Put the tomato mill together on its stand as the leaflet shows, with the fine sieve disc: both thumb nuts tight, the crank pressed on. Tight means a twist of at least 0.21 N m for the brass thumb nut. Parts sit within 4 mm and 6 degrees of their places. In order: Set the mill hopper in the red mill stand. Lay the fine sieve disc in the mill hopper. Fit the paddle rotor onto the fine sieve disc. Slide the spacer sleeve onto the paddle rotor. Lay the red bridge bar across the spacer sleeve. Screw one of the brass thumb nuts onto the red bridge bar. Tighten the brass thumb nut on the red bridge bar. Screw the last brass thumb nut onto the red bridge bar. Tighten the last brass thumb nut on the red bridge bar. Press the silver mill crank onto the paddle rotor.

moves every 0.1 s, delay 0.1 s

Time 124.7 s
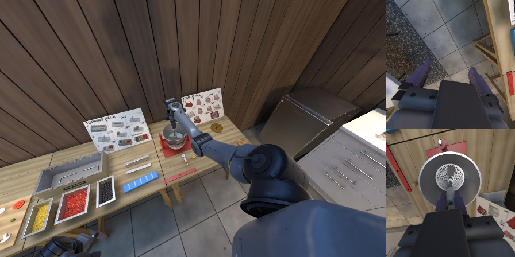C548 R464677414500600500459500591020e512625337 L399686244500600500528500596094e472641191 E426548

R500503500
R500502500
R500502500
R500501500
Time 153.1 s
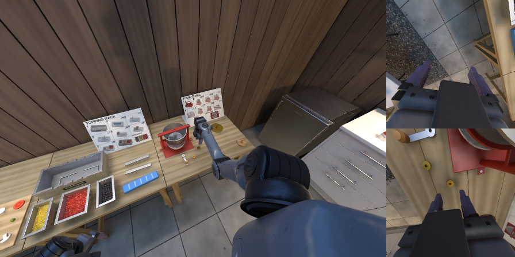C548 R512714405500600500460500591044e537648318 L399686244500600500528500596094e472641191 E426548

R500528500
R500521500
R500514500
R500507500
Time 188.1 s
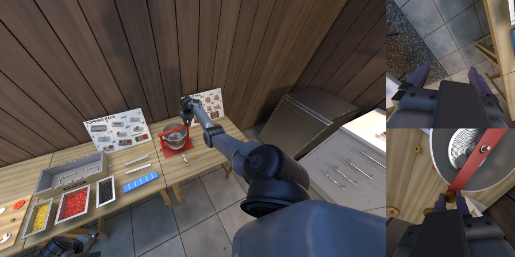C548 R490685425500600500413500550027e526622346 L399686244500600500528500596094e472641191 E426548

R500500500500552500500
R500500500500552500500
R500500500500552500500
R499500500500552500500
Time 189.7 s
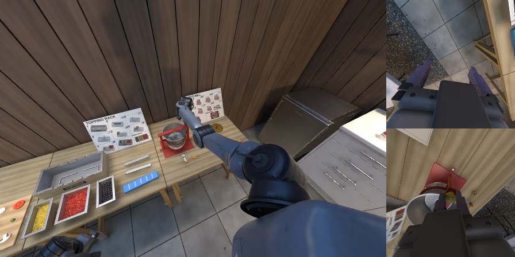C548 R489685425500600500585500447027e513617344 L399686244500600500528500596094e472641191 E426548

R500499500500551500500
R500499500500551500500
R500499500500551500500
R500499500500551500500
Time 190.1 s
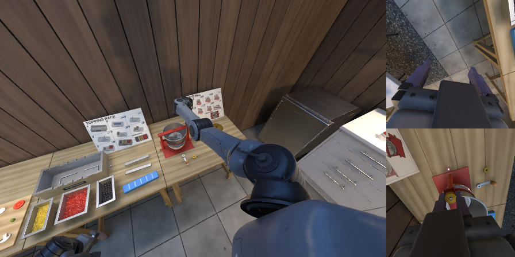C548 R489685425500600500522500403027e509609348 L399686244500600500528500596094e472641191 E426548

R500499500500551500500
R500499500500551500500
R500499500500551500500e500493503
R500499500500551500500e499500500
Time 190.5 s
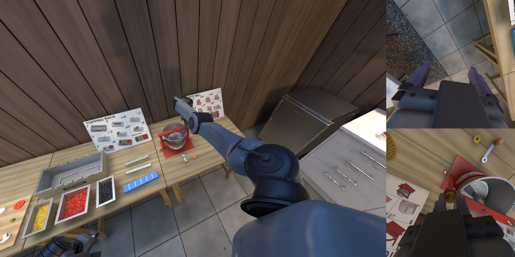C548 R490685425500600500447500415027e509602351 L399686244500600500528500596094e472641191 E426548

R500499500500549500500
R500499500500540500500e500498500
R500499500500529500500e499504497
R500499500500515500500
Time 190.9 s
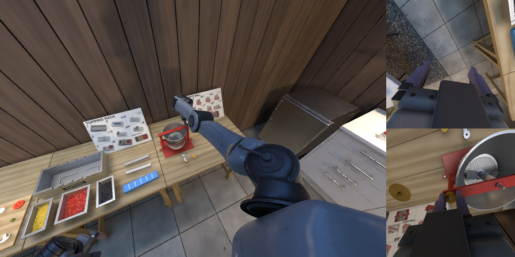C548 R490685425500600500404500471027e509601351 L399685244500600500528500596094e472640191 E426548

hold
hold
R500499500500500500500
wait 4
R500499500500500500515
R500499500500500500511
hold
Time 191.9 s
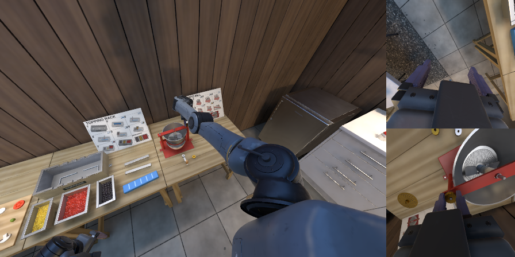C548 R490685425500600500401500485027e509602350 L399686244500600500528500596094e472641191 E426548

hold
hold
hold
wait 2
R500500500500489500500
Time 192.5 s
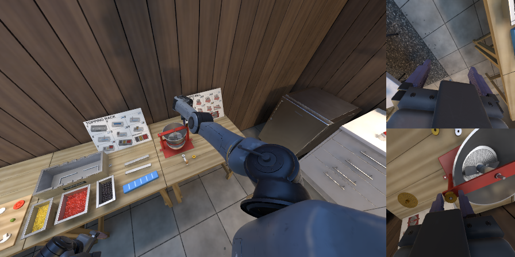C548 R490685425500600500401500485038e509602350 L399686244500600500528500596094e472641191 E426548

R500500500500476500500
R500500499500464500500
R499500500500454500500e501514494
R499500500500450500500
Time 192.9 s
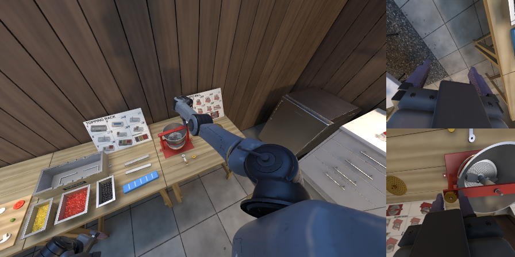C548 R489685425500600500417500445038e509604349 L399686244500600500528500596094e472641191 E426548

R500500500500450500500
R500500500500450500500
R500501500500449500500
R500501499500449500500
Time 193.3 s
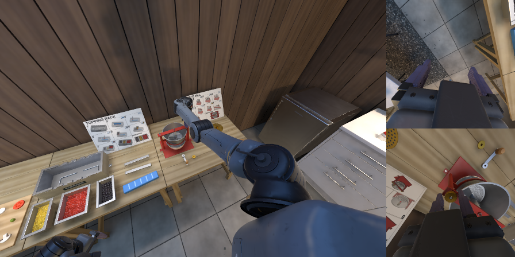C548 R489685426500600500490500401038e511613346 L399686244500600500528500596094e472641191 E426548

R501500500500450500500
R501500500500450500500
R500500500500449500500
R500500500499449500500
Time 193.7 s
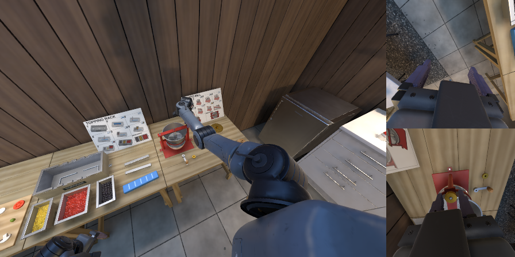C548 R489685425500600500555500417038e514619343 L399686244500600500528500596094e472641191 E426548

R500500500499450501500
R500500501500450501500
R500501500500450500500
R500500500500450500500
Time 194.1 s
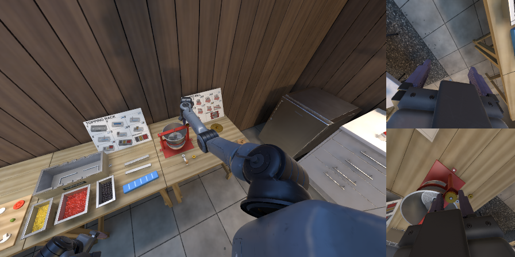C548 R489685425500600500598500481038e519624342 L399686244500600500528500596094e472641191 E426548

R500499500500450501500
R500500500500450501500
R500501500500450500500
R500500500500450500500
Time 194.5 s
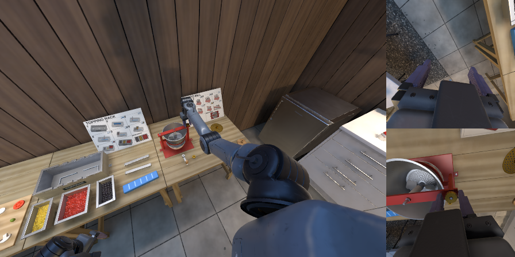C548 R489685425500600500583500555038e522627341 L399686244500600500528500596094e472641191 E426548

R500500500500450500500
R500500500500450500500
R501500500500450500500
R500499501500450500500
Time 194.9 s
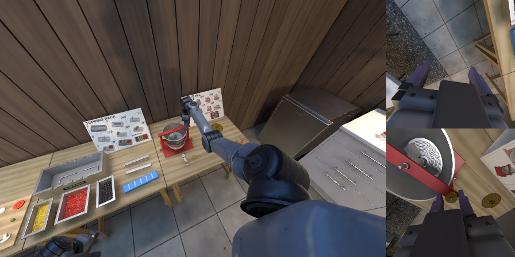C548 R489685425500600500520500598038e524626342 L399686244500600500528500596094e472641191 E426548

R500500500499450500500
R500500500499450500500
R500500500500450501500
R500499500500450501500
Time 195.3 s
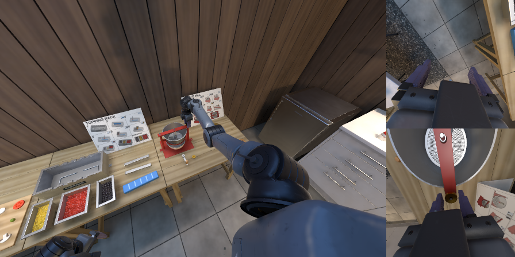C548 R489685425501600500444500583038e526621347 L399686244500600500528500596094e472641191 E426548

R500500500500450500500
R500500501500450500500
R500499501499450500500
R500499500499450500500
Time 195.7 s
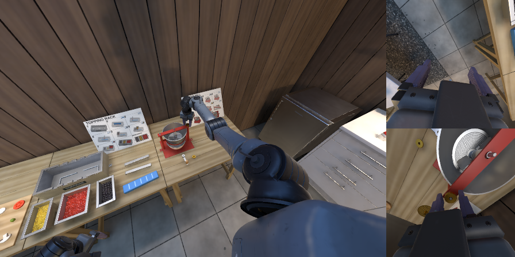C548 R490685425500600500402500520038e528614352 L399686244500600500528500596094e472641191 E426548

R500500500500450500500
R500500500500449500500
R500500500500451501500
R500500500500461501500
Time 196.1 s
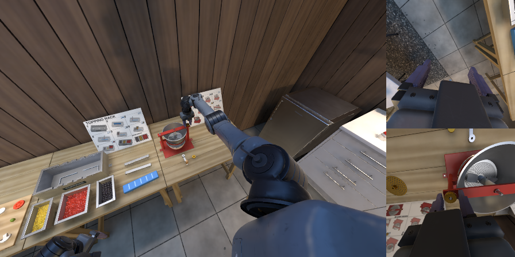C548 R489685425500600500417500445038e528607356 L399686244500600500528500596094e472641191 E426548

R500500499500472500500
R500500500500485500500
hold
hold
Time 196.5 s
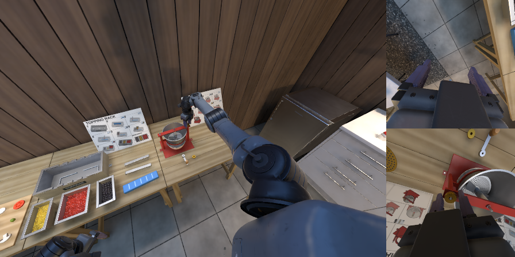C548 R490685425500600500441500419038e527605357 L399686244500600500528500596094e472641191 E426548

hold
R500500500500500500495
R500501500
hold
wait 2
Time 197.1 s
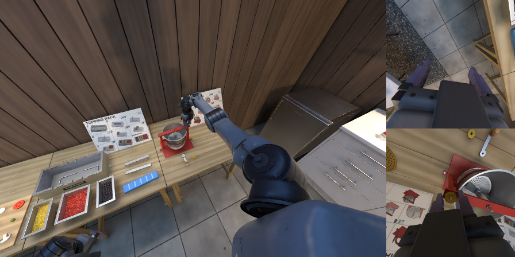C548 R490685425500600500441500419038e527604357 L399686244500600500528500596094e472641191 E426548

R500500500500500500495
hold
R500500500500500500495
hold
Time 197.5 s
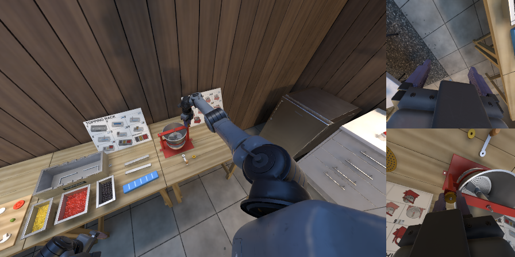C548 R490685425500600500441500419028e527605357 L399686244500600500528500596094e472641191 E426548

hold
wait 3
R500500500500511500500e500504498
R499500500500524500500
R499500500500536500500
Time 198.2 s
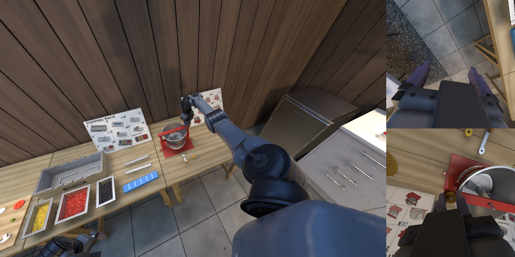C548 R490685425500600500432500427027e528605356 L399686244500600500528500596094e472641191 E426548

R499500500500546500500
R499500500500550500500e501512495
R499500500500551500500
R499499500500551500500
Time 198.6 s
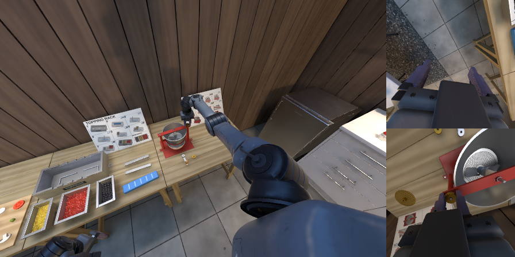C548 R490685425500600500401500488027e528609355 L399686244500600500528500596094e472641191 E426548

R499499500500551500500e499516491
R499499500500551500500
R500499500500551500500
R499499500500551500500
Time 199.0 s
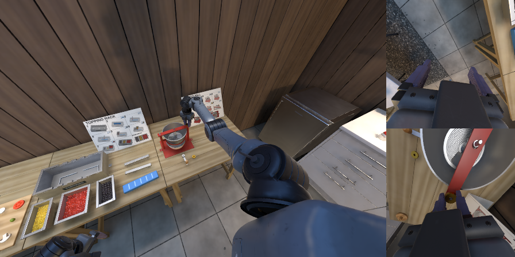C548 R489685425500600500422500562027e528615351 L399686244500600500528500596094e472641191 E426548

R499499500500551500500
R499499500500551501500
R500499500500551501500
R500499500500551500500
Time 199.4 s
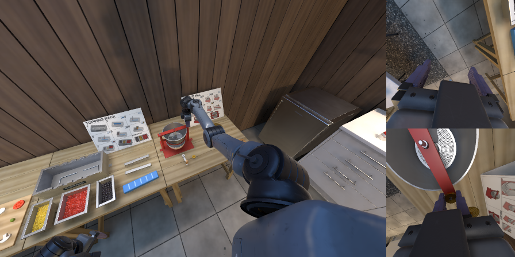C548 R489685425500600500489500599027e526622346 L399686244500600500528500596094e471641191 E426548

R500499500500551500500
R500499500500551500500
R500499500500551500500
R500499500500551500500
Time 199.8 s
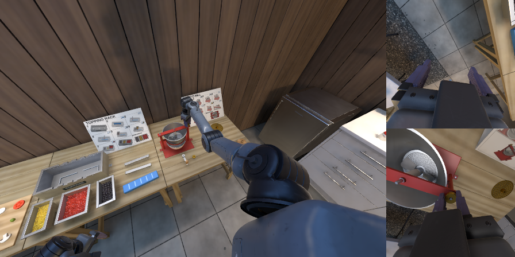C548 R489685425500600500563500577027e524626343 L399686244500600500528500596094e472641191 E426548

R500499499500551500500
R500499499500551500500
R500499499500551500500
R500499499500551500500
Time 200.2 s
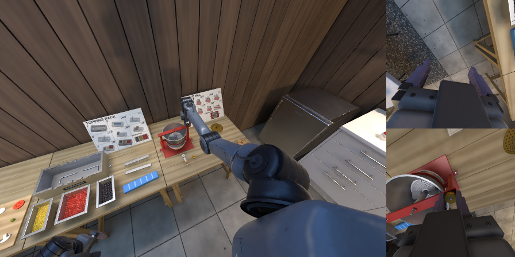C548 R489685425500600500600500510027e522627341 L399686244500600500528500596094e472641191 E426548

R500499499500551500500
R500499500500551500500
R500499500500551500500e488486505
R500499500500551500500
